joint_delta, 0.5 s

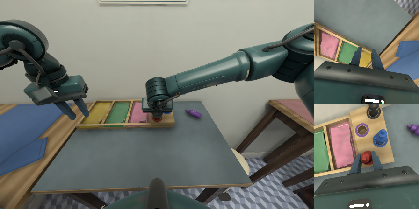R joints 115 13 -112 107 -105 70 98, 480 0 72, 53 0 -85, 1 -100 0, 29. L joints 123 64 -98 122 -72 97 -104, 369 254 163, 10 0 -99, -30 95 -3, 29. Torso joints 253. Base. Head 0 37. Camera 116 0 394, 80 0 -60, 0 -100 0

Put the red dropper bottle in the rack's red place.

R490495487503483492514495 L501500500499501501500500 E500500
